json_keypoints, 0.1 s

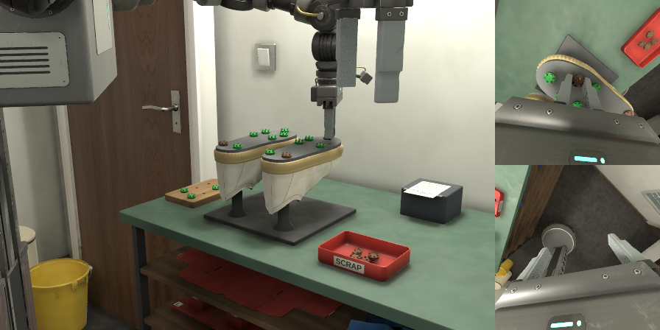R 437 -408 440, 0 0 -100, 0 -100 0, 110. L 619 334 226, 1 -1 -100, -41 -91 0, 21. Camera 244 -949 508, 13 96 -26, 99 -13 -2
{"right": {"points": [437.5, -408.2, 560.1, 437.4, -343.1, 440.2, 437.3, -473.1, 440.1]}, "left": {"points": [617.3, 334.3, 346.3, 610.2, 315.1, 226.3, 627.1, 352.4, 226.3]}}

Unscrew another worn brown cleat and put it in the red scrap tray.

{"right": {"points": [437.0, -408.4, 560.3, 437.0, -343.4, 440.3, 436.9, -473.4, 440.3]}, "left": {"points": [609.9, 308.5, 370.1, 609.4, 298.0, 250.1, 617.5, 316.3, 250.2]}}
